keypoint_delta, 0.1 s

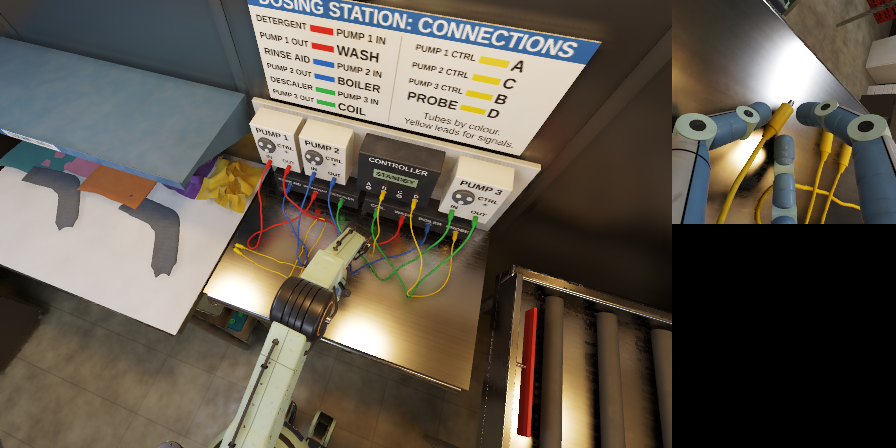R -84 988 269, -49 68 -55, -87 -37 33, 24, tips 0 -20 147, 17 10 147, -17 10 147. Base. Camera 1909, -2 88 48, 100 2 0

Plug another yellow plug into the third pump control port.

R500501500496498501504501498t500502500i498499500m502499500
